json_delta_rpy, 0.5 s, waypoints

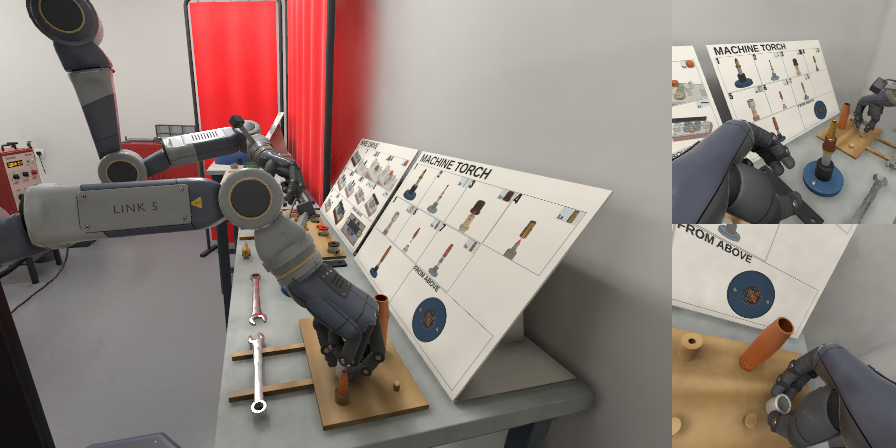R 532 -282 30, 0 1 -100, 88 -47 0, 14, tips 15 32 124, 24 60 126, 6 63 125, -9 41 57, -21 40 52. L 479 110 151, -12 -66 -74, -90 39 -20, 25, tips 15 -27 124, 23 -67 126, 6 -67 126, -10 -40 66, -21 -40 59. Base. Camera 432 -605 328, 23 92 -32, 97 -23 4

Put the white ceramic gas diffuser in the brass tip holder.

{"right": {"position": {"x": 0.0, "y": 0.3, "z": 4.1}, "grip": 0.00, "thumb": {"thumb_x": 0.8, "thumb_y": 11.0, "thumb_z": -2.8}, "index": {"index_x": -0.6, "index_y": -6.5, "index_z": -2.1}, "middle": {"middle_x": -0.1, "middle_y": -5.9, "middle_z": -2.1}, "ring": {"ring_x": -0.6, "ring_y": 1.6, "ring_z": -1.5}, "little": {"little_x": -0.3, "little_y": 1.7, "little_z": -1.8}}, "left": {"position": {"x": 0.1, "y": -0.2, "z": 0.0}, "thumb": {"thumb_x": -0.3, "thumb_y": 0.7, "thumb_z": 0.0}, "ring": {"ring_x": -0.1, "ring_y": 0.0, "ring_z": 0.1}, "little": {"little_x": 0.4, "little_y": -0.1, "little_z": 0.1}}}
